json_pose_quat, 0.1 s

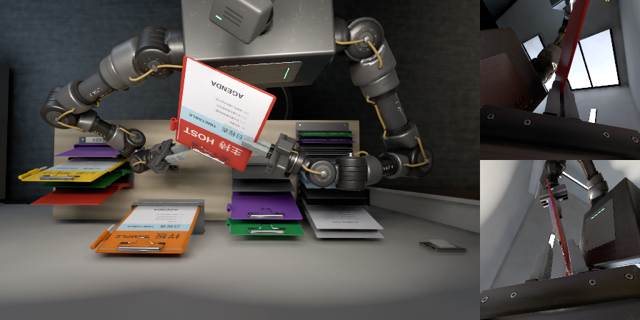R 320 -236 1154, -8 80 59, -74 35 -57, 26. L 312 -41 1291, -46 -89 -3, 72 -39 58, 3. Base. Camera 391 -56 2106, -4 -1 -100, 6 100 -1
{"right": {"position": [0.320, -0.236, 1.154], "rotation": [0.808, -0.425, 0.153, 0.379], "gripper": 0.026}, "left": {"position": [0.312, -0.041, 1.291], "rotation": [0.526, 0.696, 0.171, -0.457], "gripper": 0.003}, "base": [0.000, 0.000, 0.000]}

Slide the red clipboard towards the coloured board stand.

{"right": {"position": [0.309, -0.240, 1.140], "rotation": [0.746, -0.481, 0.217, 0.407]}, "left": {"position": [0.312, -0.040, 1.292], "rotation": [0.529, 0.693, 0.169, -0.459], "gripper": 0.000}}
